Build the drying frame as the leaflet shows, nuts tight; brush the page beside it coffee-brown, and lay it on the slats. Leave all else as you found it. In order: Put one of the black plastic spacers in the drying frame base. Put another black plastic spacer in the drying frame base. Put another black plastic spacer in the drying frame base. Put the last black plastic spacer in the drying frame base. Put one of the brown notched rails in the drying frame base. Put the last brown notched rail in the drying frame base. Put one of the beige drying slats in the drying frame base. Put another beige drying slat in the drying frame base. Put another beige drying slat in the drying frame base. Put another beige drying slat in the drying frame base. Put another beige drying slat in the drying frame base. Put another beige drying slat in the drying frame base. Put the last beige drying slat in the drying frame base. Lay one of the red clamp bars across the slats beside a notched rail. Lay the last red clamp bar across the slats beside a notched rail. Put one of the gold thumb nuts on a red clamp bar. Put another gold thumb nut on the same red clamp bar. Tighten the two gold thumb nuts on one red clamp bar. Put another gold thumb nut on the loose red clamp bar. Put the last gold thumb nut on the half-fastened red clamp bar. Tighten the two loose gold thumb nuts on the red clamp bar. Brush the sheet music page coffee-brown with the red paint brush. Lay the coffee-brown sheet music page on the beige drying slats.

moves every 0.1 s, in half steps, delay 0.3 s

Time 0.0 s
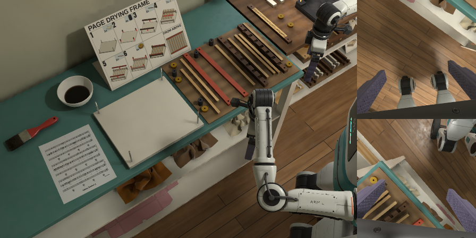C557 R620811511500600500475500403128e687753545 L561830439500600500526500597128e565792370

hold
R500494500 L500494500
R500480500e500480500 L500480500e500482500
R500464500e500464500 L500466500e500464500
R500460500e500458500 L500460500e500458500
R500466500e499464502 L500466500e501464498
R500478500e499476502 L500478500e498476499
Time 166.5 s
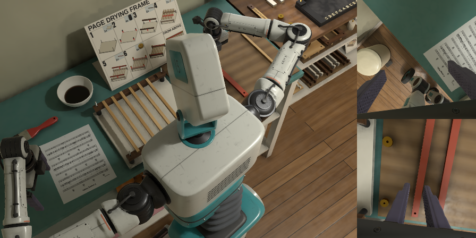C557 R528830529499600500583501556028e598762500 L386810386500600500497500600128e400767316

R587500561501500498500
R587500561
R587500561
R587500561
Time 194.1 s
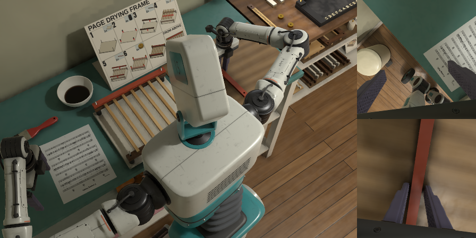C557 R541858545500600500580500560022e598768501 L386810386500600500497500600128e399769316

hold
R500484500
R500466500
R500438500500494500500
R498416499500486500500
R494410491500476500500
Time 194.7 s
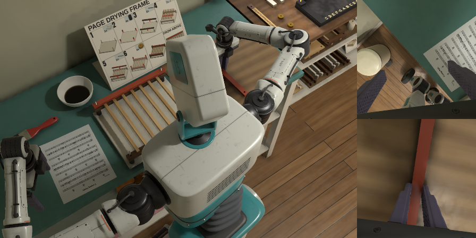C557 R541855545500600500580500560021e598768501 L386810386500600500497500600128e399769316

R488418482498468499500
R477436469498466499500
R468454453498466499500e498484499
R459474438500466500500
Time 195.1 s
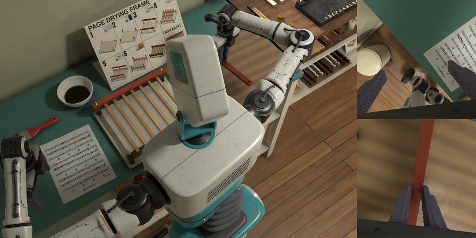C557 R540838544500600501571500570021e601766499 L386810386500600500497500600128e399769316

R451488425500464500500
R444496418498464499500
R441500414497466501500
R441500414497466501500
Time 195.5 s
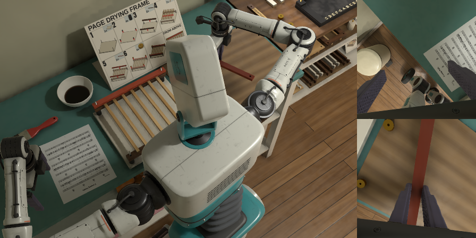C557 R533829533500600501551499586021e601763499 L386810386500600500497500600128e399769316

R443500415499464502500
R443500415499464502500e455484521
R441500414497466501500e449480524
R441500414497466501500e439480524
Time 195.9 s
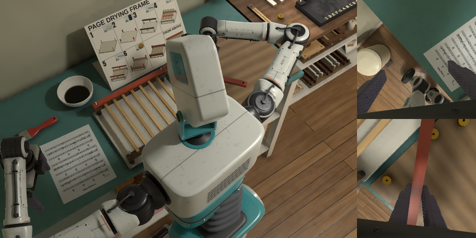C557 R520829514500600501526499597021e596762502 L386810386500600500497500600128e399769316

R443500412500466500500e431482525
R443500412500464500500e421480522
R443500412497464501500e414480518
R441500414497464501500
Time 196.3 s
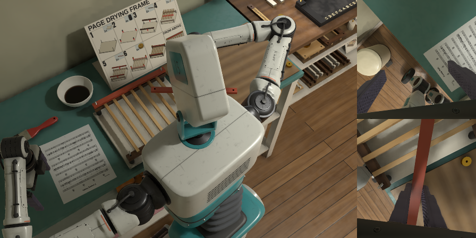C557 R508829495500600500500500600021e584758507 L386810386500600500497500600128e399769316

R443500415499466502500
R445500416499466502500
R445500419499466502500
R450502429499466502500e411490487
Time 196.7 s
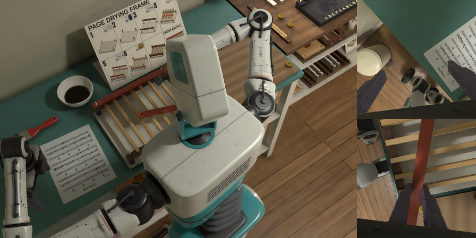C557 R496829476501600501473500596021e564754511 L386810386500600500497500600128e399769316

R460506440499470502500e427490484
R472512458499480502500e448500488
R483514475
R492510487
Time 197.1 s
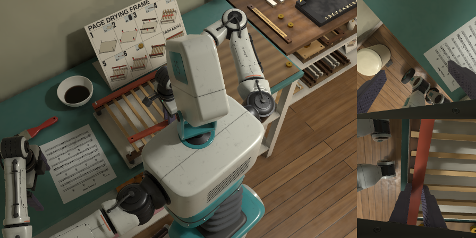C557 R485830459500600501449500586021e542752509 L386810386500600500497500600128e399769316

R498504496500500500500
hold
hold
R498504503
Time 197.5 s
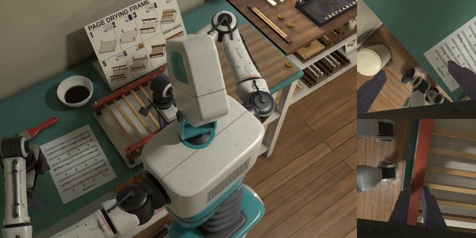C557 R482832454500600500444500583021e534752507 L386810386500600500497500600128e399768316

R497508505
R498514503
R500518500
R500524500
R500530500
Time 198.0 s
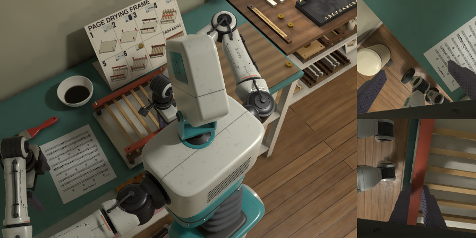C557 R481833455500600500444500583021e534753507 L386810386500600500497500600128e399769316

R500526500
R500518500
R500508500
hold
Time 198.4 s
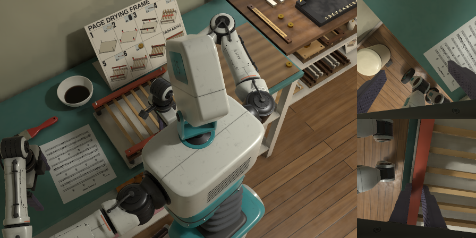C557 R481838455500600500444500583021e533756507 L386810386500600500497500600128e399769316

hold
R497502501
hold
R498502499
R501502496
R504502498
R506502502
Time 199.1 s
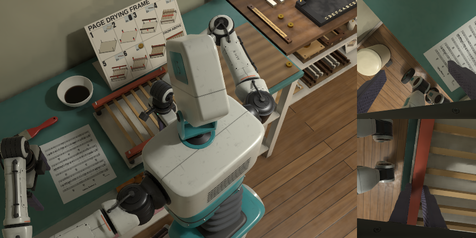C557 R481840455500600500444500583021e532757507 L386810386500600500497500600128e399768316

R504502505
R500502507
R499502504
R501502503500500500515
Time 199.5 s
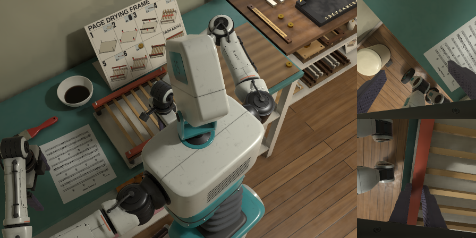C557 R482840455499600500444499583021e533757508 L386810385500600500497500600128e399769316

R500502500
hold
hold
hold
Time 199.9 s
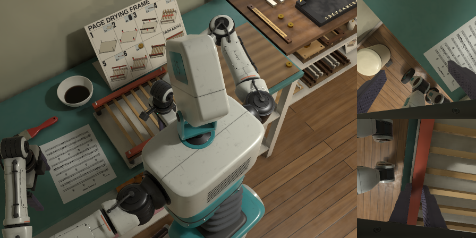C557 R481840455500600500444500583021e533757508 L386810386500600500497500600128e399768316

hold
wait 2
R502486501
R504468505500500500508
R518454516499500502500
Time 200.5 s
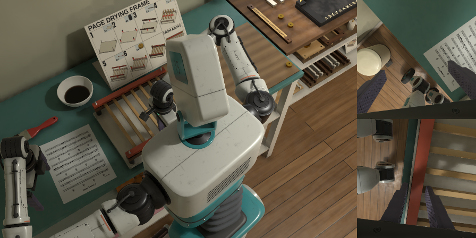C557 R481841455500600500444500583036e533757508 L386810386500600500497500600128e399769316

R534448532497500505500
R553462551497500505500
R567484563495500504500
R572496569495500504500e638516501
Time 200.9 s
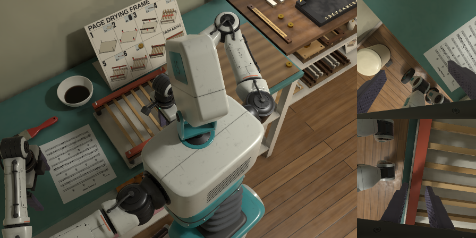C557 R484833457499600499444500583040e537754508 L386810386500600500497500600128e399768316

R574500570497500505500e637518487
R574500570497500505500
R574502570497500505500
R572510569497500505500
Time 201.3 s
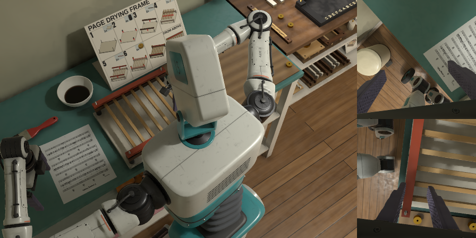C557 R498829471494600496444500583044e564755511 L386810386500600500497500600128e399769316

R567520565497500505500
R556542553498500503500
R541560539498500503500
R524556523498500503500
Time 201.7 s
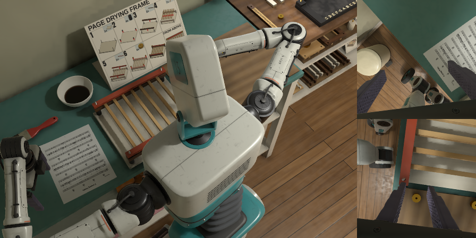C557 R514831486489599492444500583044e593762503 L386810386500600500497500600128e399769316

R509540508
R501520503
R497506501
hold
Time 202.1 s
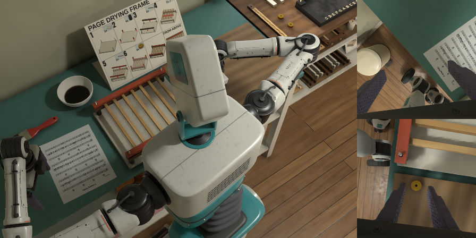C557 R521842494486598490444501583044e605768496 L386810386500600500497500600128e399769316

hold
R501512498
R500528500
R498546499
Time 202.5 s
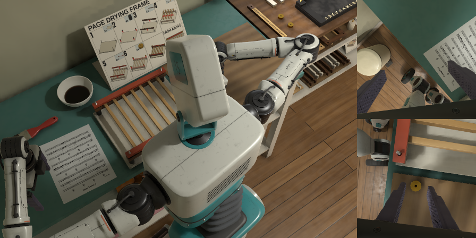C557 R521843494486598490444500583044e605768496 L386810386500600500497500600128e399769316

R498556499
R500548500
R500534500
R500518500
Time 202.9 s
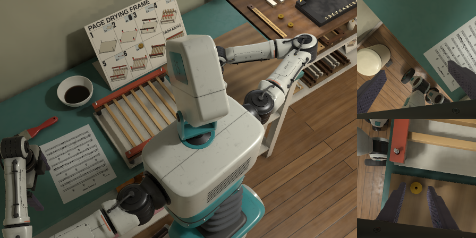C557 R521851493486599490444500583044e604769497 L386810386500600500497500600128e399769316

hold
hold
hold
R500498500500500500473
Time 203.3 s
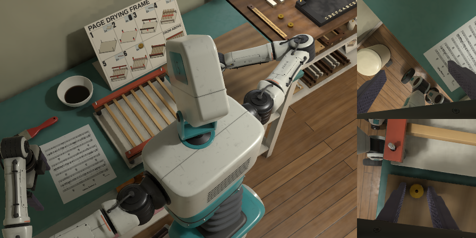C557 R521857493486599490444500583044e603771498 L386810386500600500497500600128e399769316

hold
hold
hold
hold
hold
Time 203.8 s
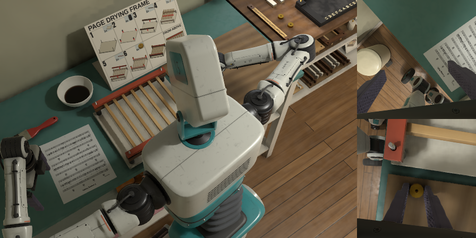C557 R521857494486599490444500583027e603771498 L386810386500600500497500600128e399769316

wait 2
R498486499
R498466499
R500436500500502500500
R497412501500504500500
R486404500500506500500e494476506 Le500502500
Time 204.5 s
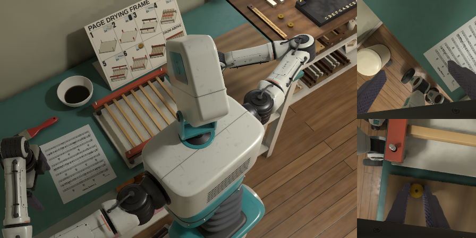C557 R521855493486598490444500583027e603770497 L386810386500600500497500600128e399769316

R465410499498506499500
R436432499498506499500
R411460497500506500500
R398482498500508500500e396468549
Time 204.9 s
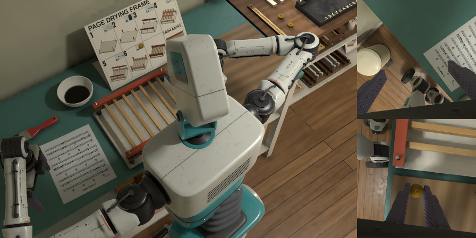C557 R519836493485598491447500585027e605767496 L386810386500600500497500600128e399769316

R394494498
R394498498501506503500 Le498494499
R393500495501508503500
R392502497501506503500
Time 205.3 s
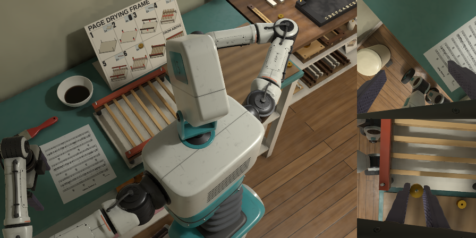C557 R499829493486599491451501587027e587761506 L386810386500600500497500600128e399769317

R394502498502506501500
R394500498502506501500
R394500498501506503500
R393500499501506503500
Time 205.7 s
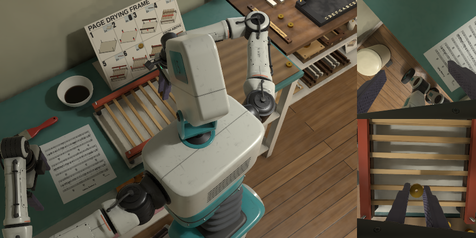C557 R476828492486599492455501589027e563757511 L386810386500600500497500600128e399769316

R393502499501506503500
R391500498501506503500
R394500498501506503500
R394500498502506501500
